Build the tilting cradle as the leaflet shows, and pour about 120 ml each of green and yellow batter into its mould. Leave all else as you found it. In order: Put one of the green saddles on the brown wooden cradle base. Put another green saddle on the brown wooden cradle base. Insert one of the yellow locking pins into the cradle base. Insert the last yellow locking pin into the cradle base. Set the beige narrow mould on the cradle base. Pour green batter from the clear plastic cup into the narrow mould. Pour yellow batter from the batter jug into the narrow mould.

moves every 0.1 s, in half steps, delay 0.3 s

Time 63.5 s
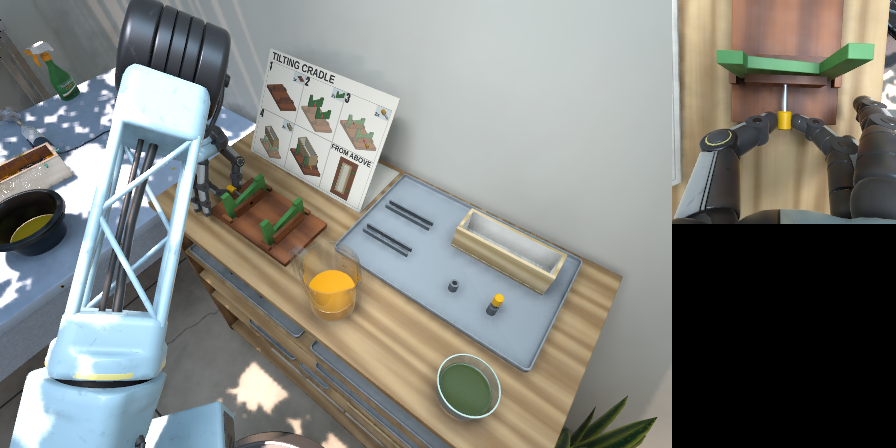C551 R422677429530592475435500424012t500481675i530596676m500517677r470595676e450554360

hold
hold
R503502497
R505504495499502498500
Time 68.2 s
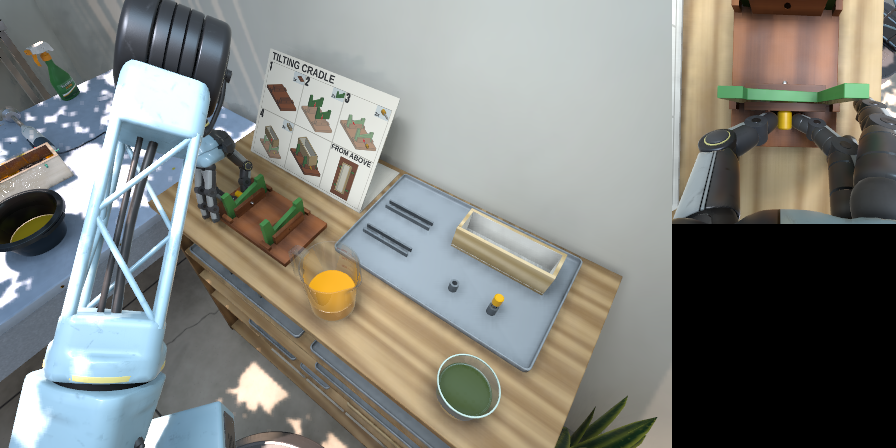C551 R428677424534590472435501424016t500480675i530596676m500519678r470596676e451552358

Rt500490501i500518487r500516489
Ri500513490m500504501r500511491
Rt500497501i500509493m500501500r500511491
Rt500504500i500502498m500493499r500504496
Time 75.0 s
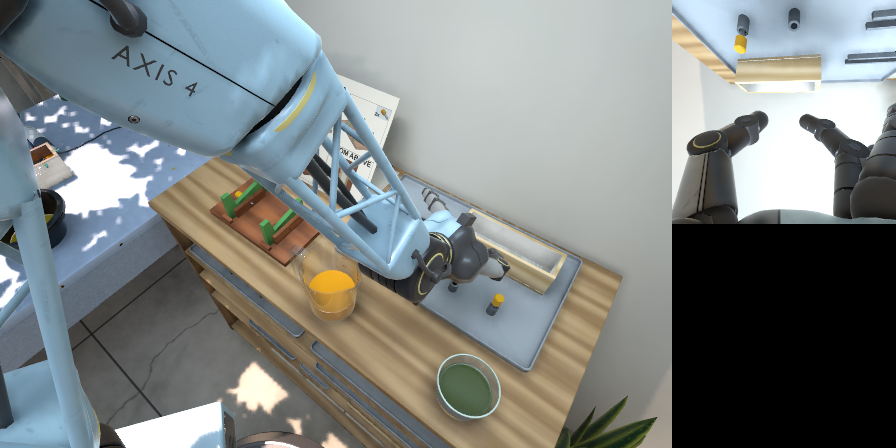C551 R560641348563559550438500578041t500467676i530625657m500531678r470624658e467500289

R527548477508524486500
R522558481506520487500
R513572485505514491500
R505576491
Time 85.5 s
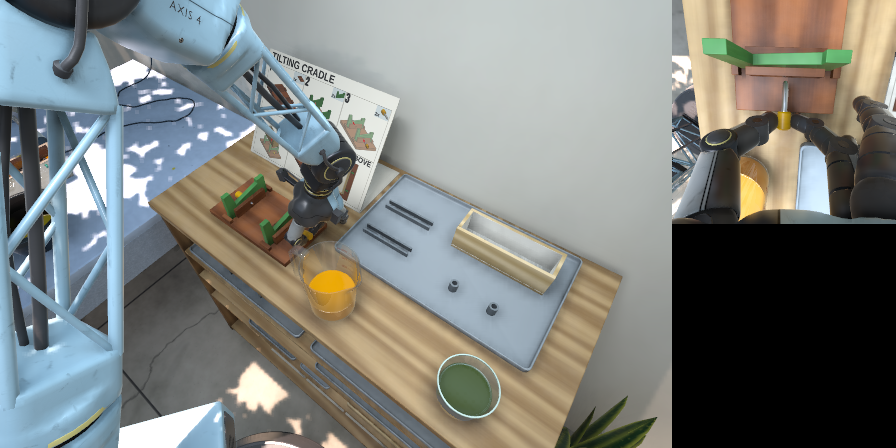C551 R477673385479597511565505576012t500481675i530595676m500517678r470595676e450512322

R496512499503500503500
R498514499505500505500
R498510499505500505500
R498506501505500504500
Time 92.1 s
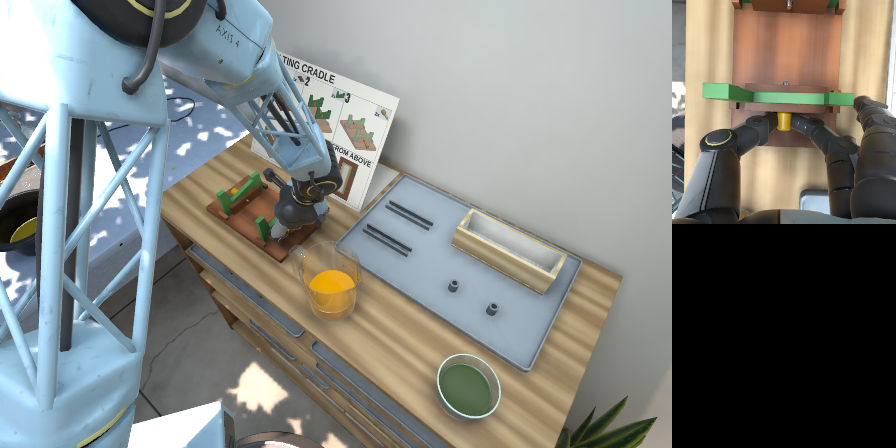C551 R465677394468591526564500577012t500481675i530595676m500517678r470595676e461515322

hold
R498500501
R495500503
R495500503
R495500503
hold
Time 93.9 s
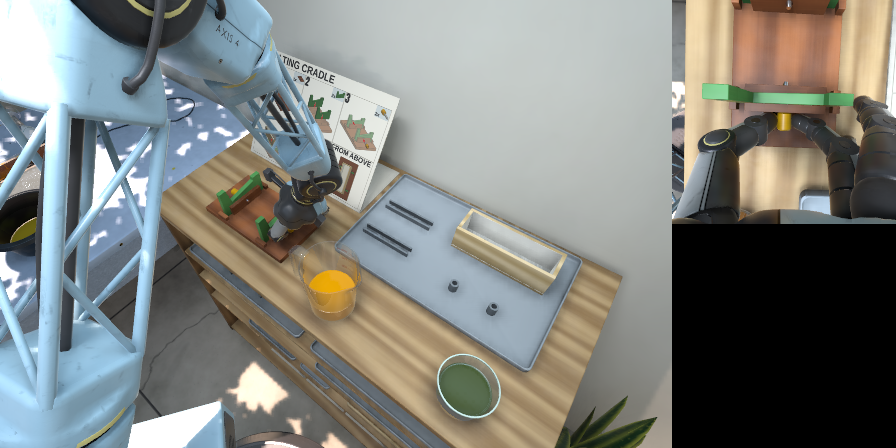C551 R465677394468591526564500577016t500480675i530595676m500519678r470595676e460515322

Rt500491502i500516489r500518487
Rt500493502i500514490r500513490
Rt500494502i500510492r500508493
Ri500506495m500499500
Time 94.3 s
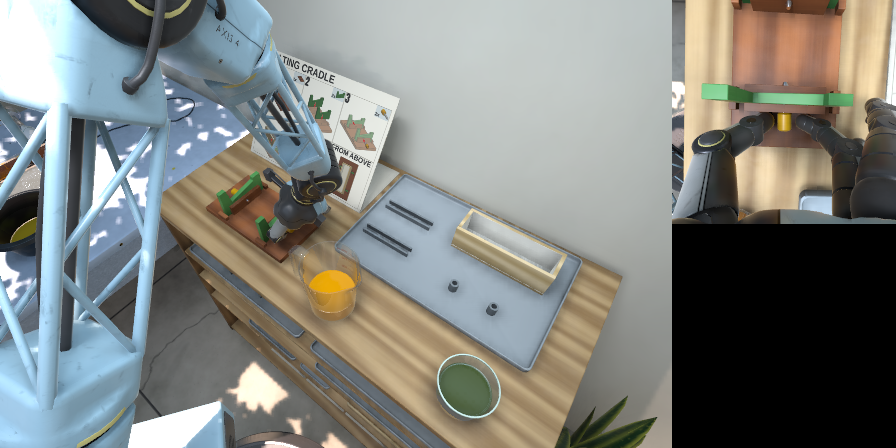C551 R465677394468591526564500577030t500473675i530611667m500526678r470613666e460515322

Rr500502498
R498500499t500494501m500502500
R498490499500500500500i500501499r500501499
R502476499499500498500t500493501m500503501
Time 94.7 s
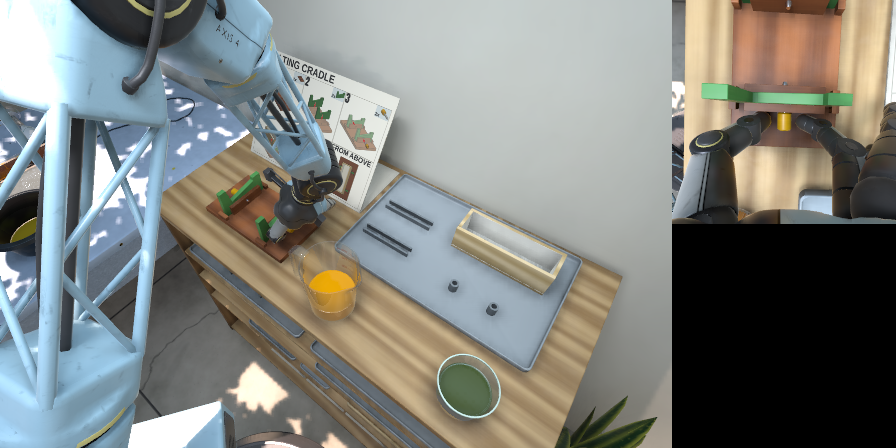C551 R465677394468591526564500577032t500470676i530623658m500526678r470623658e460515322

R509454496495500495500m500502500
R516436494493500490500t500499499m500503500
R524426496489500487500m500504500
R532426498489500487500t500502499
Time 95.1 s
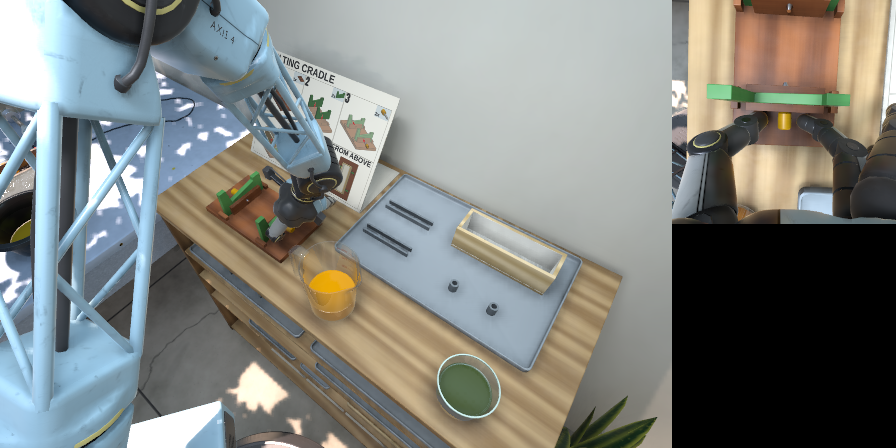C551 R465674394469592525563500577040t500464677i530624657m500528678r470624657e457512320

R541428503487500486500t500498500m500505500
R545430502487500486500t500499500m500503500
R546434505488500484500t500496500m500505500
R546442507487500486500t500494500m500507500e470494496
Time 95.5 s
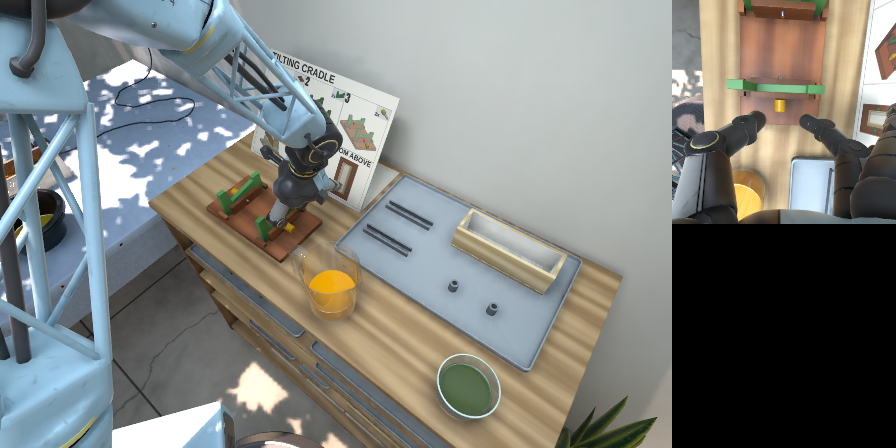C551 R471659393478596519564499577044t500464676i530625657m500532678r470624657e446506313

R536458506491500489500t500494500
R522474504494500492500
hold
R504496499
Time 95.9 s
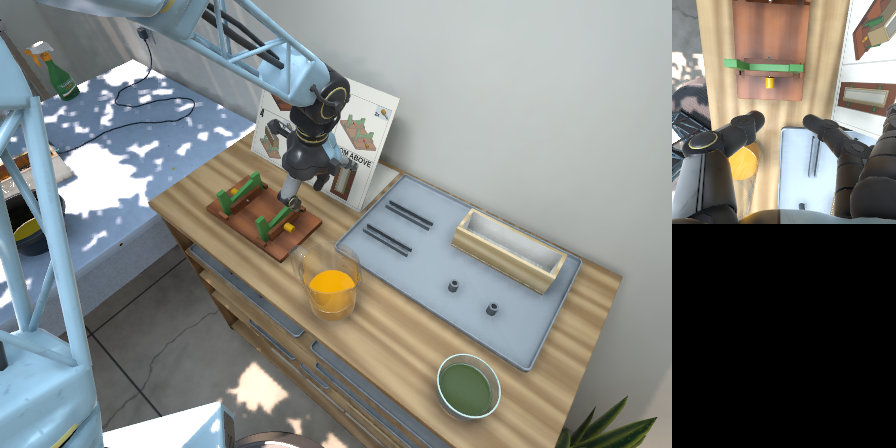C551 R481645394487599511564500577054t500460676i530625657m500538678r470624657e441504310

hold
hold
hold
Rt500492503i500495504m500507502r500495504
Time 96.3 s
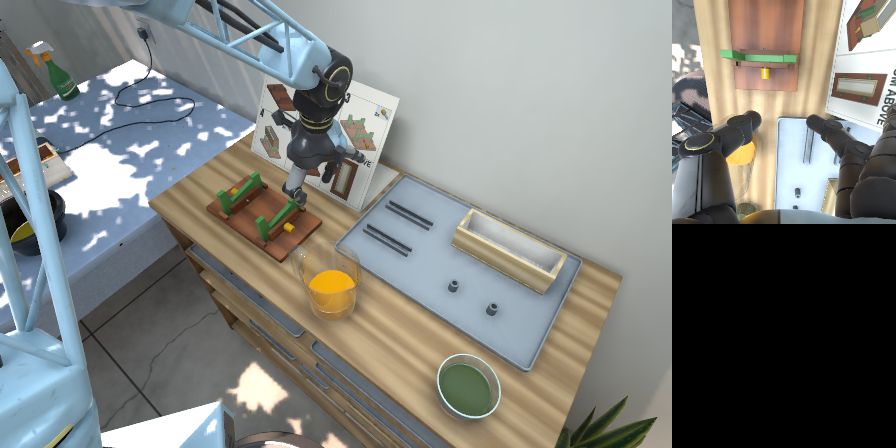C551 R483643394489599509564500577060t500458676i530625657m500540678r470624657e441504310

Rt500476505i500485512m500523504r500485512
Rt500461502i500474517m500534502r500475517
Rt500458498i500472517m500541498r500472517
Rt500473497i500479511r500479511
Rt500486497m500516497
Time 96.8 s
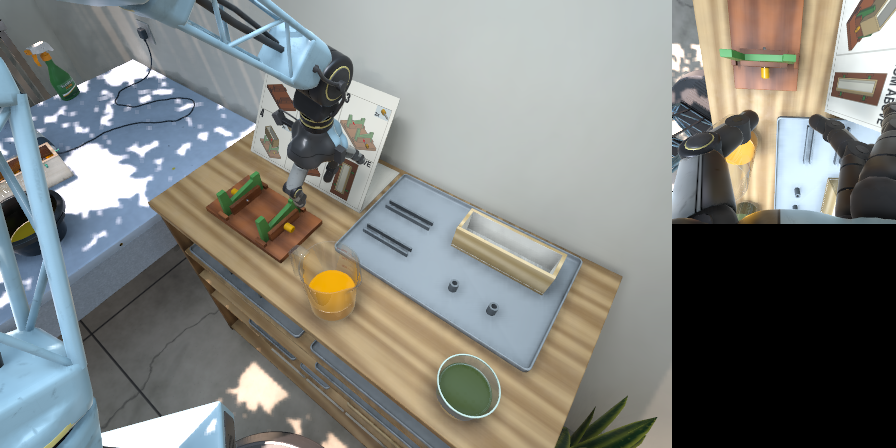C551 R483643394489599509564500577087t500444680i530616664m500555681r470616664e440504310

Rt500492497
Rt500495497
Rt500499498i500498500m500499499r500498500
R509500498t500504499i500495500m500495500r500494500
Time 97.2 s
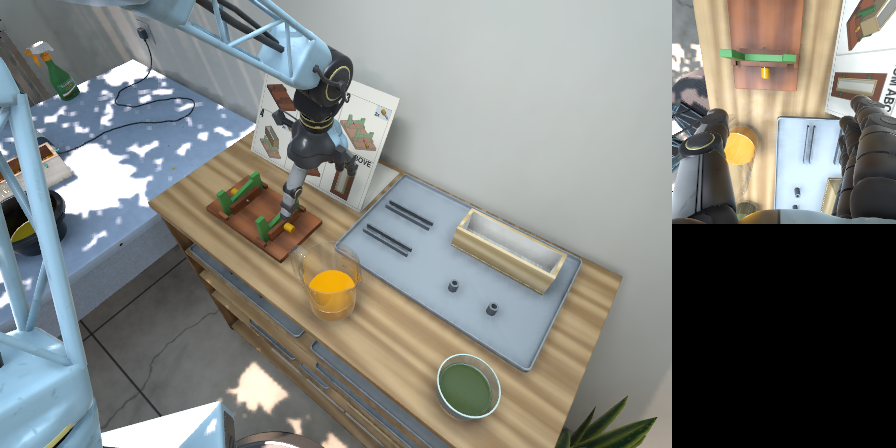C551 R483643394489599509564500577152t500411678i530591678m500589679r470591678e440504310

R524498496498500499500t500507500i500492500m500492500r500492500
R545496494t500509500i500490500m500491500r500490500
R562496493499500498500t500510500i500490500m500490500r500490500
R574494488497500497500t500509500i500490500m500490500r500490500
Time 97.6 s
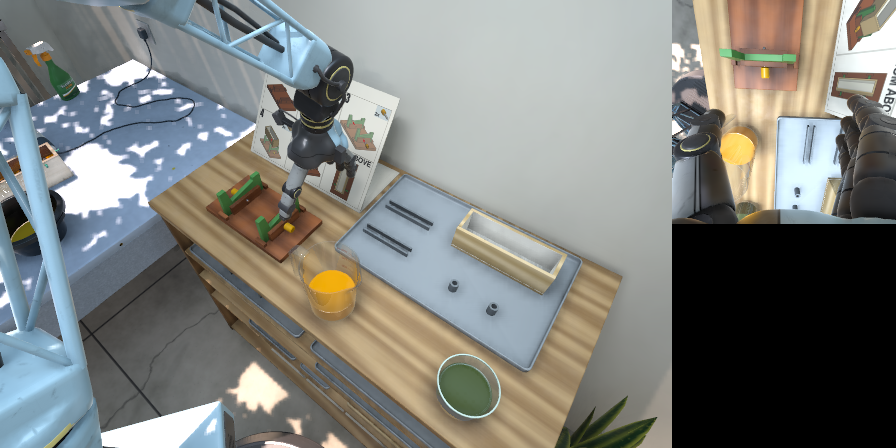C551 R485643394490599509564500577152t500411676i530587679m500586678r470586678e441504311

R579492487497500495500t500507500i500490500m500490500r500490500
R580494487497500495500t500506499i500490499m500490499r500489499
R580494487497500497500t500506499i500490499m500491499r500491499
R580494487497500497500t500507500i500496500m500496500r500496500
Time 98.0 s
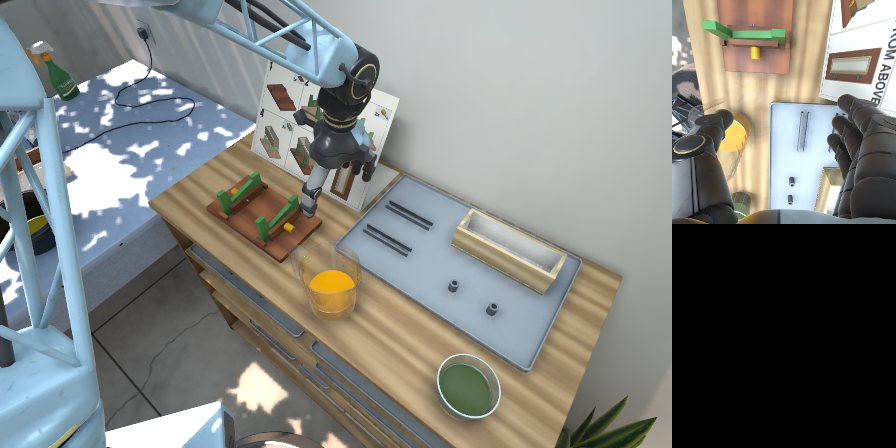C551 R498642391491599507564500577128t500422676i530574679m500573679r470573678e446506313

R580492487497500495500t500508500i500497500m500497500r500497500
R581494485t500500501i500497500m500497500r500497500
R581496485499500496500t500506501i500493500m500493500r500494500
R579500485497500497500t500500499i500499500m500499500r500500501
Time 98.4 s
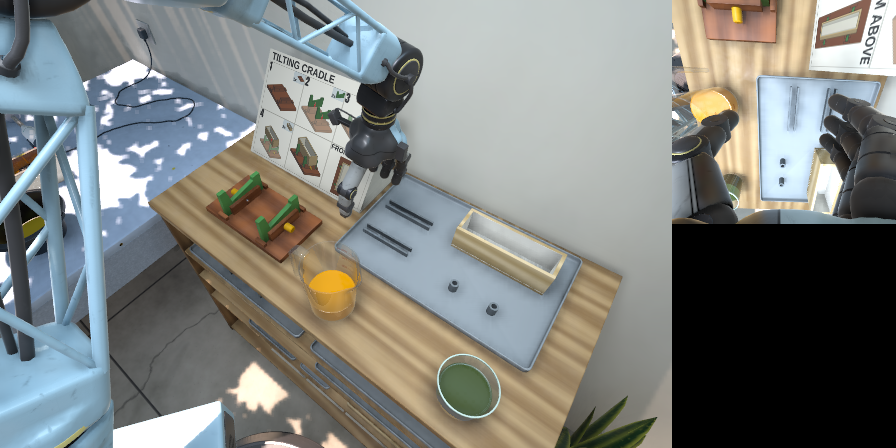C551 R516640388493600505564500577112t500429676i530564678m500564678r470564678e453509316

R577502484497500497500t500504499m500501500r500501500
R580504483i500503500r500502500
R580506481t500502500
R580508483499500496500
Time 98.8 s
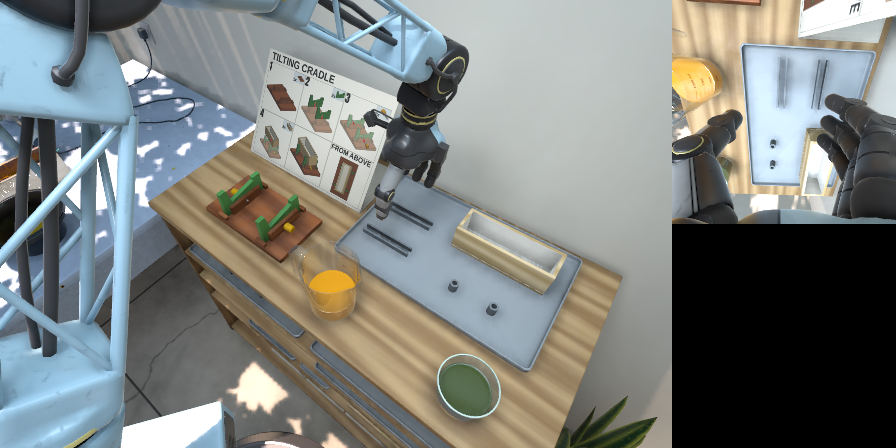C551 R533640385496600503564501577104t500433676i530560678m500560678r470561678e461513319

R577510484
R577508484
R580506483499502498500
R580506483
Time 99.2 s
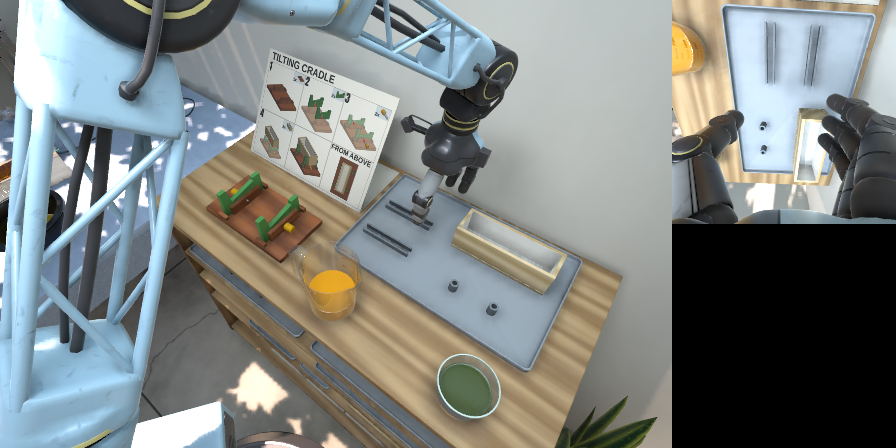C551 R550641381497600502563500577104t500435676i530562678m500562678r470562678e470518322

R577508484
R580510483499500498500e542534512
R578512482e542534512
R566518485e541534509
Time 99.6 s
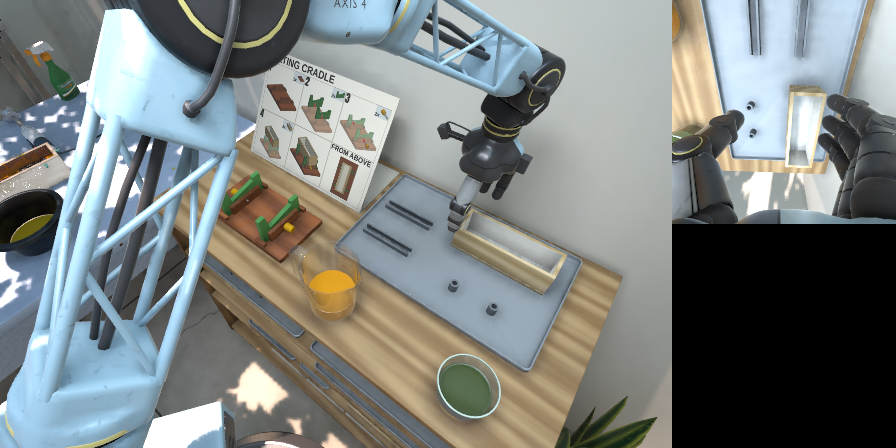C551 R567643377498600501564501577104t500435676i530562678m500562678r470562678e481524324

R558526485501500496500
R543542489
R526556495
R516570496
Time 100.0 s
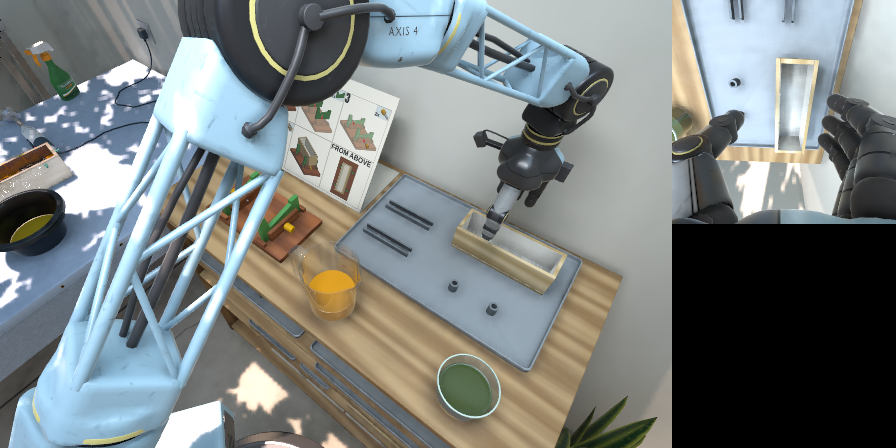C551 R583646374499600500564501577104t500435676i530562678m500562678r470562678e490532326

R507578498t500503500i500498500m500498500r500498500
R504578501t500506500i500495500m500495500r500495500
R504568501i500495500m500495500r500495500
R504550499i500496500r500496500
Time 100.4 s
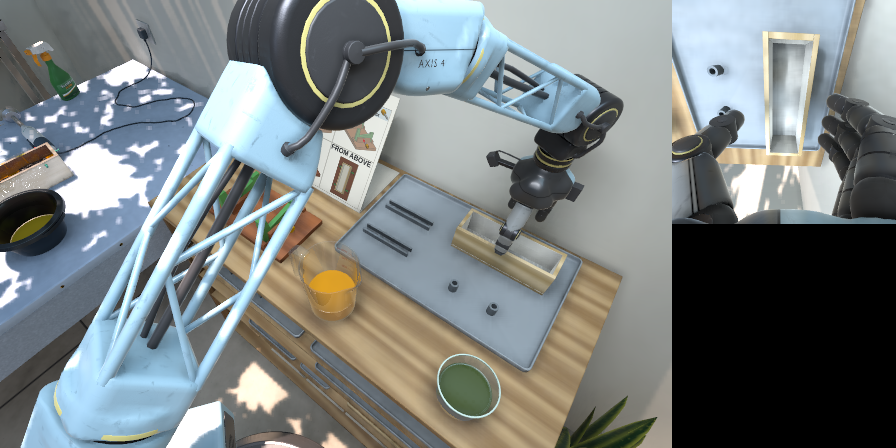C551 R589659372500600500564500577104t500435676i530562678m500562678r470562678e496539329

R502530499
R500514500i500498500m500498500r500498500
Rt500498500i500499500m500499500r500499500
hold
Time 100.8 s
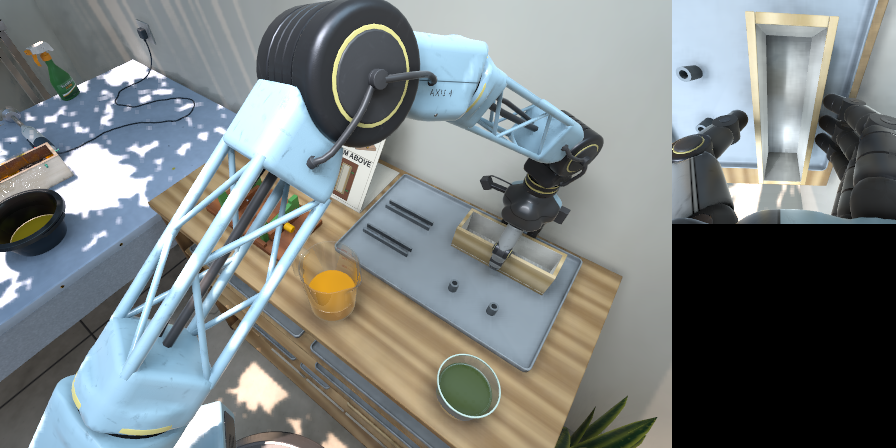C551 R590672373500600500564500577094t500440676i530557678m500557678r470557678e499545331

Rt500504500i500497500m500497500r500497500
Rt500502500i500498500m500498500r500498500
Rt500505500i500495500m500495500r500495500
Rt500507500i500493500m500493500r500493500
Rt500510500i500490500m500490500r500490500
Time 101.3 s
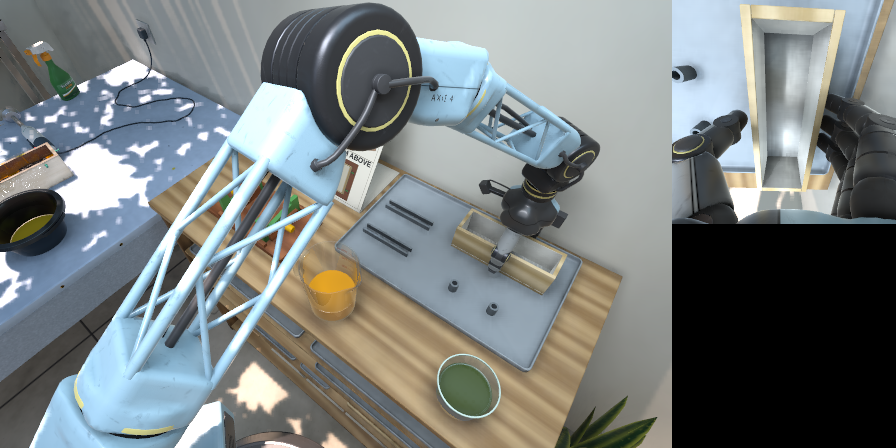C551 R590674373500600501564499577092t500440676i530555678m500555678r470555678e499545331

Rt500511500i500489500m500489500r500489500
Rt500512500i500488500m500488500r500501500
Rt500501500i500499500m500499500r500499500
Rt500509499i500497500m500497500r500496500
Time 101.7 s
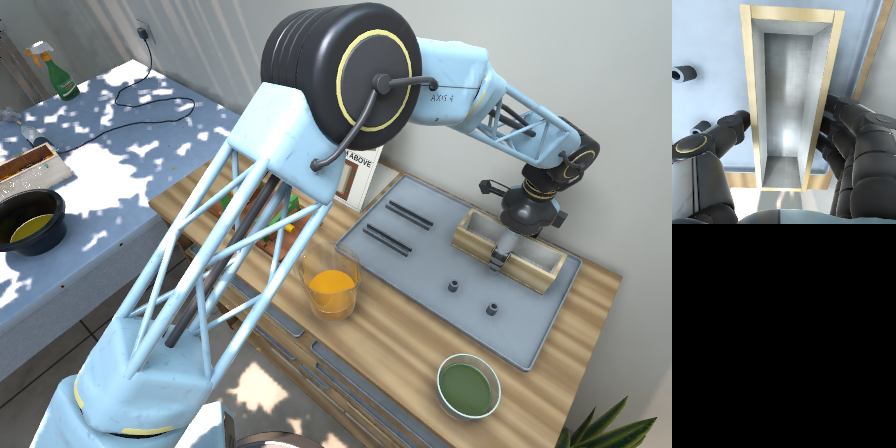C551 R590673373500600501564499577076t500448676i530547678m500547678r470547678e499545331

Rt500517497i500493499m500493499r500491499
Rt500521496i500490498m500490498r500489498
Rr500490499
Rt500521496i500488498m500488498r500488498
hold
Rt500521497r500489499
R500496500
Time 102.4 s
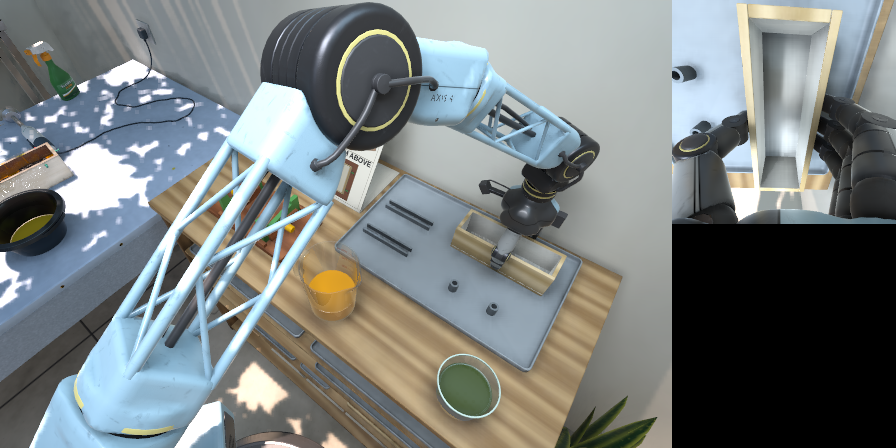C551 R590674373500600501564499577070t500451676i530545678m500545678r470545678e499545331

R500488500
R499474498
R497452497
R493434496
R483428495
R472434496
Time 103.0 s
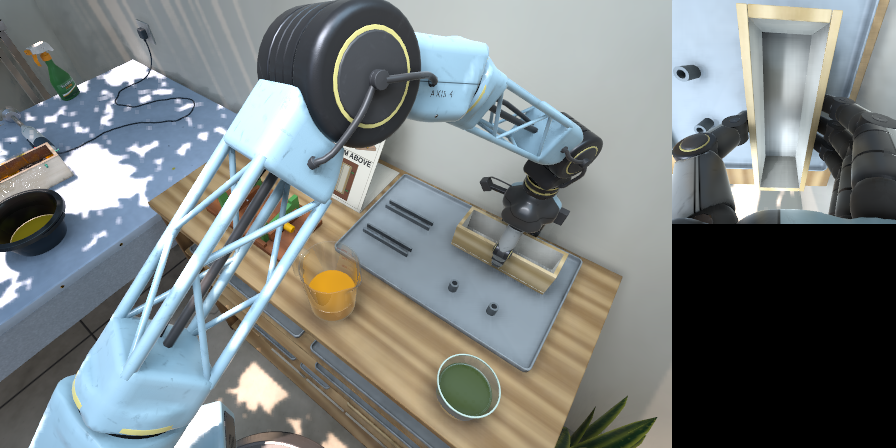C551 R589668372500600501564499577070t500451676i530545678m500545678r470545678e498542329

R455446496
R440458498500500500500
R428466498501500498500
R421470499502500499500
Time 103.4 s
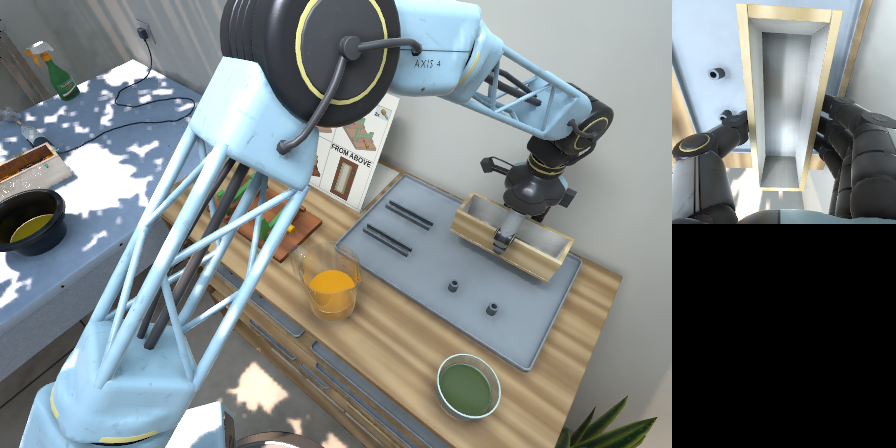C551 R583655372500600501564499577070t500451676i530545678m500545678r470545678e490533326

R419474498502500499500
R420474496e438456483
R418474498500500500500
R417476500501500498500
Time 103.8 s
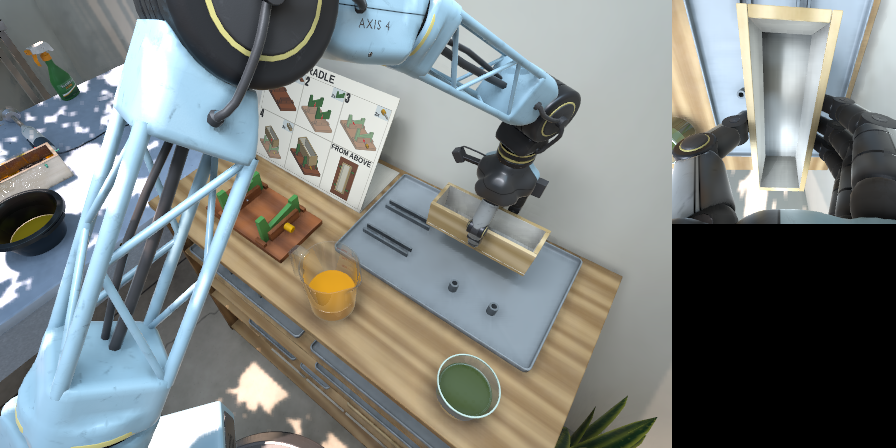C551 R567649371502600503564496577070t500451676i530545678m500545678r470545678e478521321

R419476498502500499500
R419476500
R418476502502500501500
R419478508
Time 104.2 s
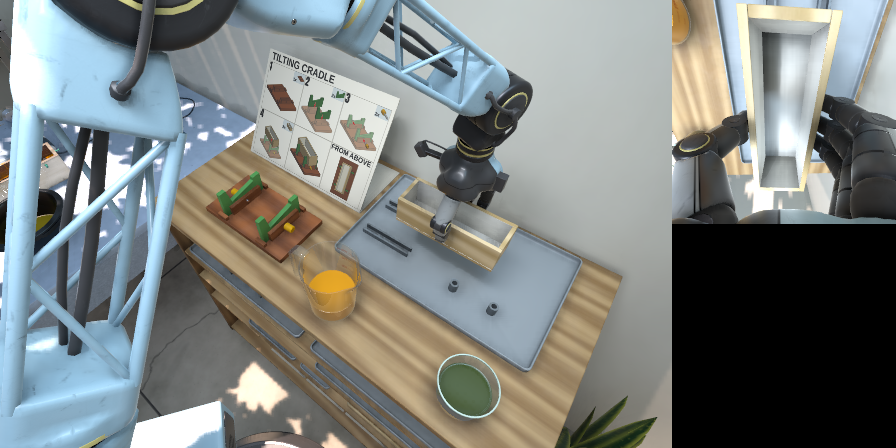C551 R550644371504600504564494577070t500451676i530545678m500545678r470545678e465512316

R423482516501500498500
R425486523501500498500
R425490531
R424492535502500501500
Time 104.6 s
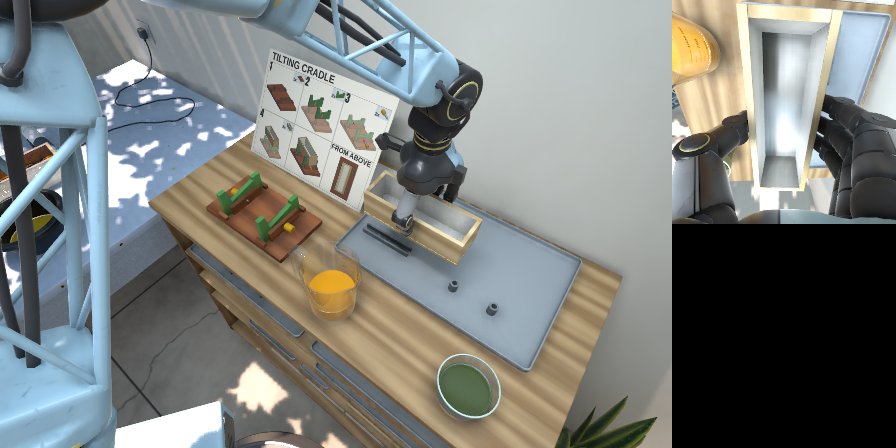C551 R533640373505600506564492576070t500451676i530545678m500545678r470545678e454505310

R425494539502500499500
R425494537502498499500
R425494537
R425494539502500499500
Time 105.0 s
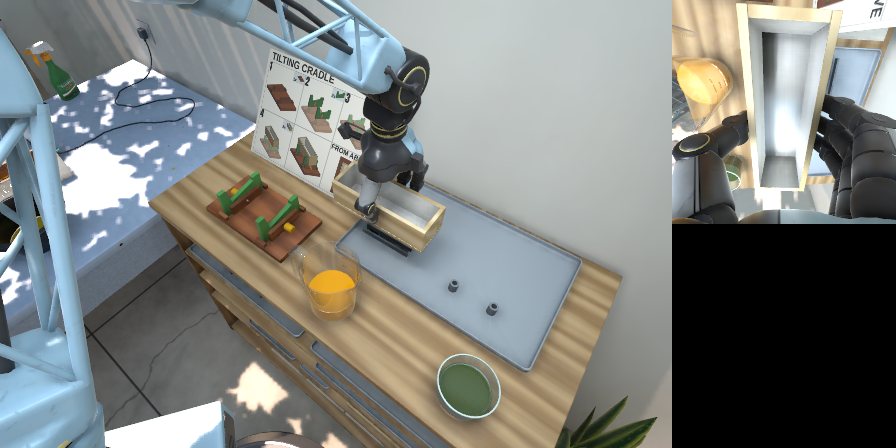C551 R517638381506600507564491576070t500451676i530545678m500545678r470545678e446503308

R424494541
R425492539502500499500
R427492538
R425494537502500499500
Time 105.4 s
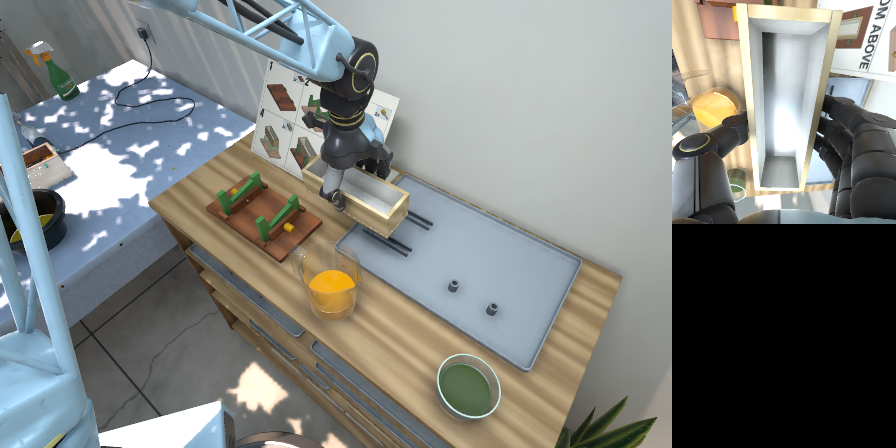C551 R500637389507599508564489576070t500451676i530545678m500545678r470545678e438502307

R423496537
R424498533502498499500
R423502528504498499500
R421504523
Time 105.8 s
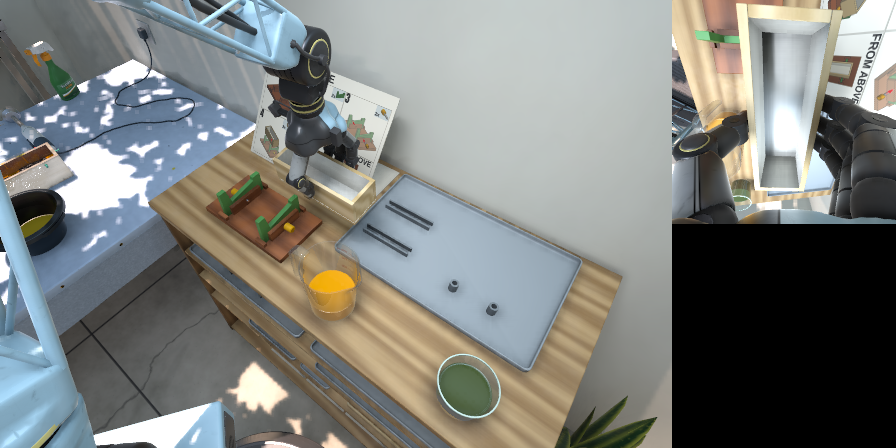C551 R484636398509599510564487576070t500451676i530545678m500545678r470545678e431502308

R419506521502500499500
R419510521502500499500
R418514517
R423516516502498499500e459508505
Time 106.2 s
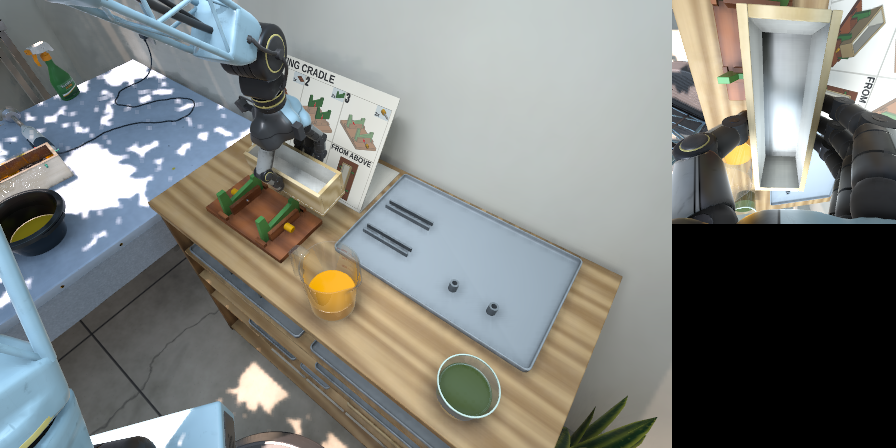C551 R467637403510599512563485576070t500451676i530545678m500545678r470545678e425502308

R432524514e462510510
R442534513502500499500
R461546512502500501500
R474552509
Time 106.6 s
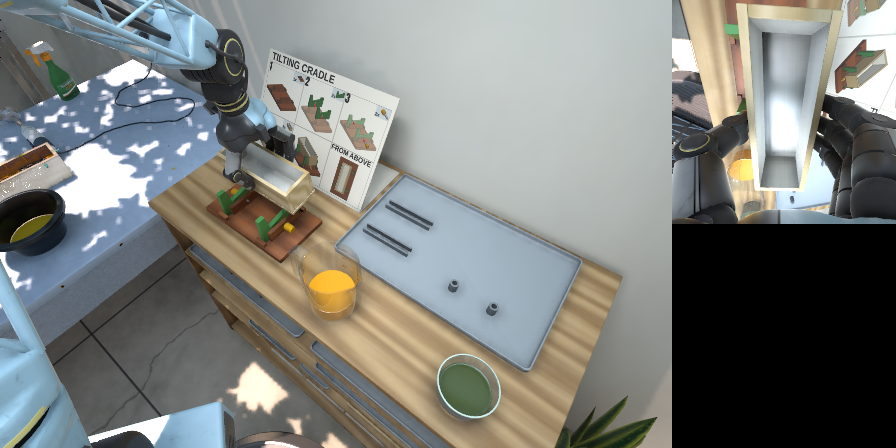C551 R451641407511599513562483576070t500451676i530545678m500545678r470545678e417504309

R488544505
R495530503
R498512499
hold
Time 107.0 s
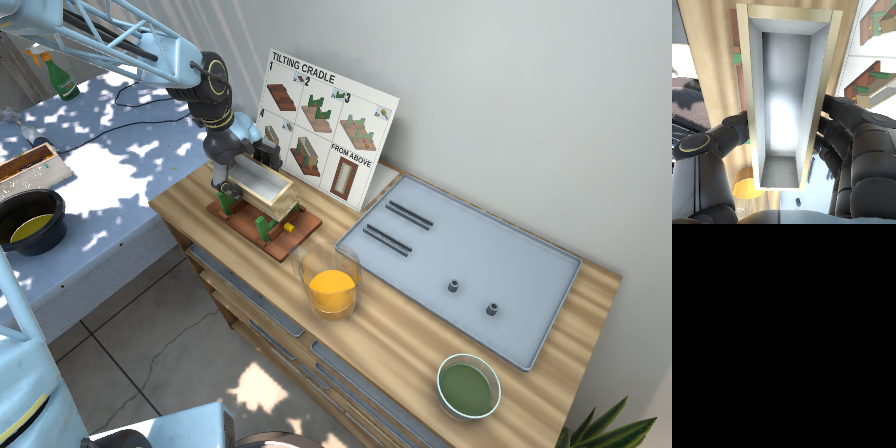C551 R445652410511598514562482576070t500451676i530545678m500545678r470545678e413508316

hold
R500498500
hold
R499502498501502498500
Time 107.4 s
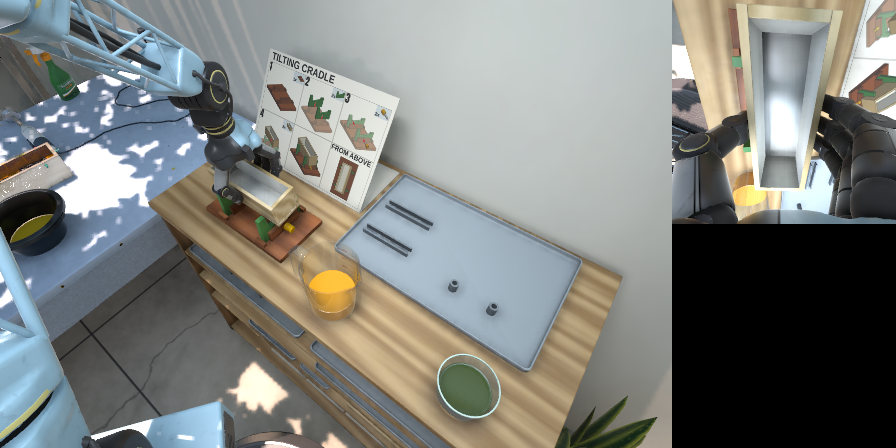C551 R444654410511598514562482576070t500451676i530545678m500545678r470545678e413509317

R498504493499502496500
R496506493
R497506495
R499508498
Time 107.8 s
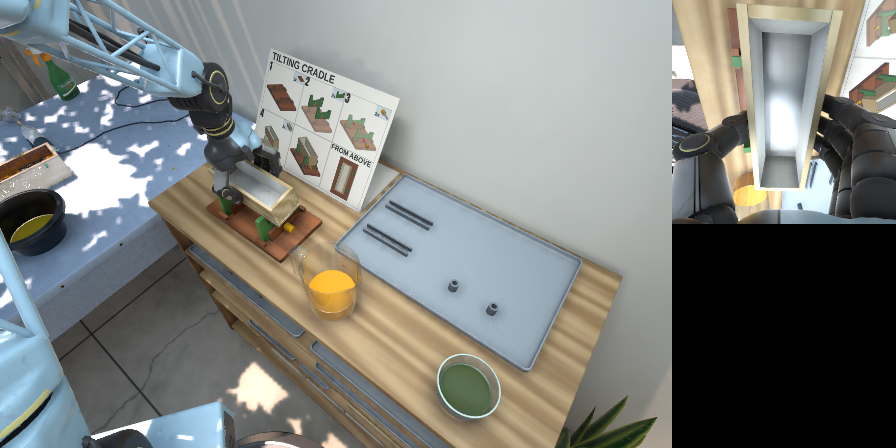C551 R444655409512598514563482576070t500451676i530545678m500545678r470545678e412509317

R498510499
R500512500
R502512501
R502512501
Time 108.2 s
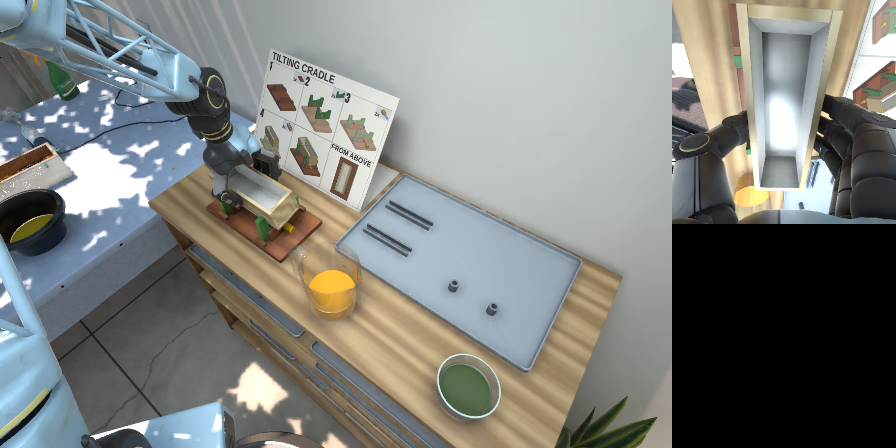C551 R444657408513598514563481576070t500451676i530545678m500545678r470545678e411510318

R502510501
R502508501
R500506500
hold
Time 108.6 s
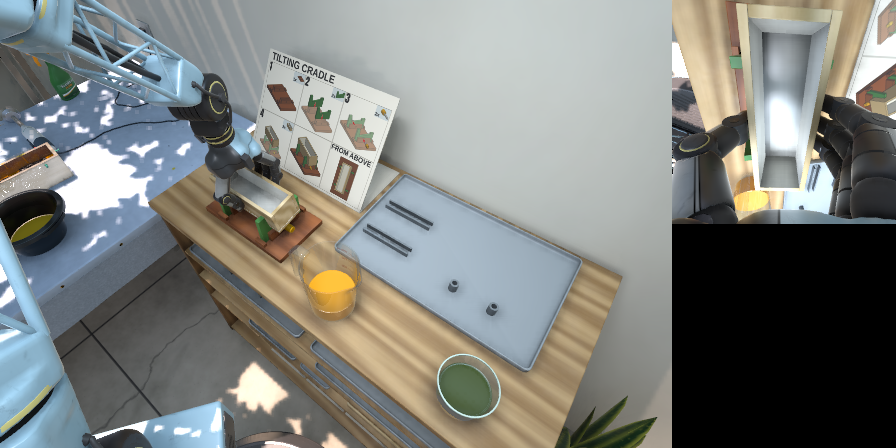C551 R444660409513598514562482576070t500451676i530545678m500545678r470545678e411511320

hold
R500502500
Rt500516498i500491499m500491499r500491499
Rt500505500i500497500m500497500r500497500
Rt500499500i500501500m500501500r500501500
hold
Rt500499500i500501500m500501500r500501500
Ri500501500m500501500r500501500
Rt500497500i500503500m500503500r500503500
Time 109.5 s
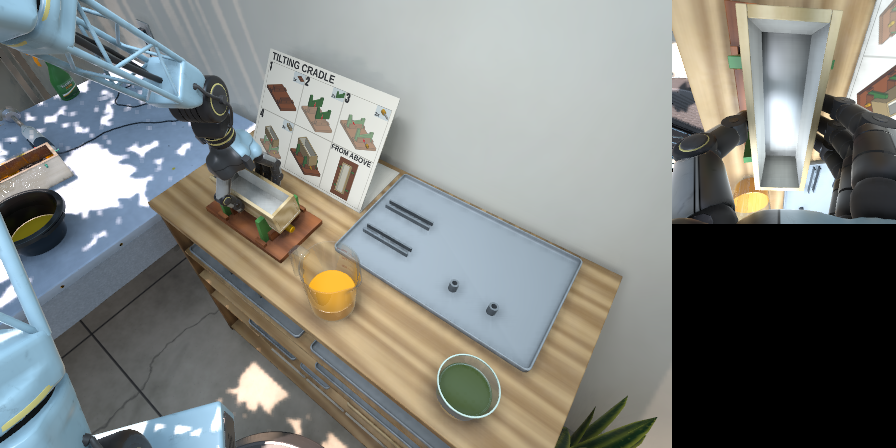C551 R444660409512598514563482576074t500449676i530546678m500546678r470546678e411511320

Rt500493500i500508500m500508500r500508500
Rt500490500i500510500m500509500r500509500
Rt500494500i500507500
hold
hold
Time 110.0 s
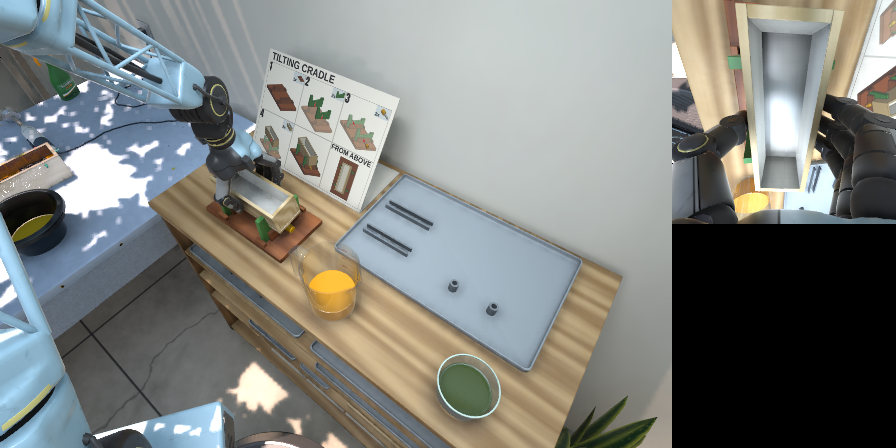C551 R444660409513598514563481576083t500445676i530551678m500551678r470551678e411511320

Rt500499500i500502500m500502500r500502500
R501492498t500495500i500505500m500505500r500505500
R499482498t500492500i500509500m500509500r500509500
R495468495t500489500i500511500m500511500r500511500
R496456493t500488500i500511500m500511500r500511500
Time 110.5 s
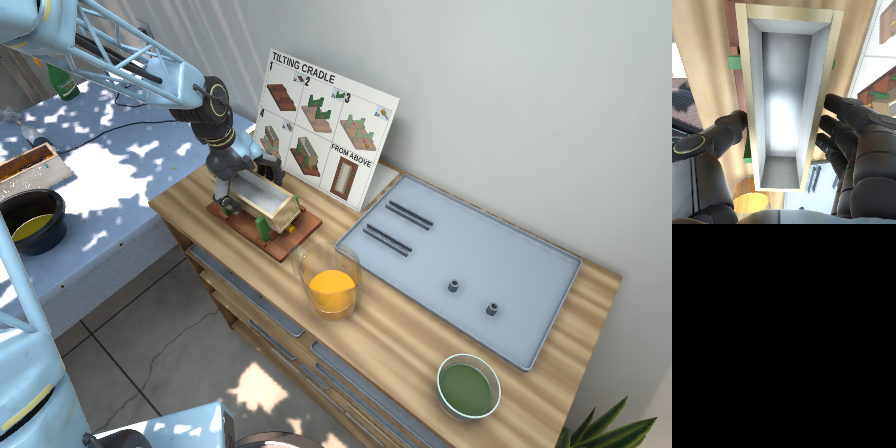C551 R444660409513598514563482576093t500441676i530557678m500557678r470557678e411511320

R494450492t500488500i500511500m500511500r500511500
R493450494t500491500i500510500m500511500r500510500
R497462495t500492500i500507500m500507500
R499476498
